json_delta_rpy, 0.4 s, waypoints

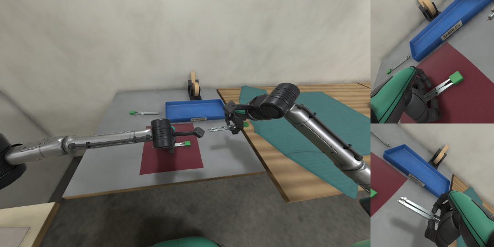R 487 -234 88, 1 1 -100, 100 1 1, 6, tips 17 32 106, 18 61 108, 6 45 63, -10 43 56, -22 42 51. L 492 -2 0, -1 0 -100, -100 2 1, 15, tips 17 -26 107, 17 -68 108, 6 -44 74, -10 -41 65, -21 -39 60. Base. Camera 177 -11 431, 71 -11 -69, -12 -99 3

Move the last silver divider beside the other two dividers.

{"right": {"position": {"x": -0.1, "y": 0.0, "z": 0.2}, "grip": 0.00, "thumb": {"thumb_x": 0.0, "thumb_y": 4.6, "thumb_z": -3.0}, "index": {"index_x": 1.7, "index_y": -9.0, "index_z": -4.1}, "middle": {"middle_x": 0.0, "middle_y": 0.0, "middle_z": -0.1}, "ring": {"ring_x": -0.1, "ring_y": 0.3, "ring_z": -0.2}, "little": {"little_x": 0.7, "little_y": -0.8, "little_z": 0.7}}, "left": {"position": {"x": 21.2, "y": 12.8, "z": 47.9}, "rotation": {"roll": -0.1, "pitch": -0.2, "yaw": -0.7}, "grip": 0.19, "thumb": {"thumb_x": -0.5, "thumb_y": 1.8, "thumb_z": 0.0}, "index": {"index_x": -0.5, "index_y": -1.3, "index_z": -0.1}, "middle": {"middle_x": 0.0, "middle_y": 0.0, "middle_z": 0.1}, "ring": {"ring_x": 0.0, "ring_y": 1.0, "ring_z": 0.9}, "little": {"little_x": 0.5, "little_y": -0.2, "little_z": 0.1}}, "base": {"forward": -0.1, "left": 0.0, "turn_left": 0.0}}
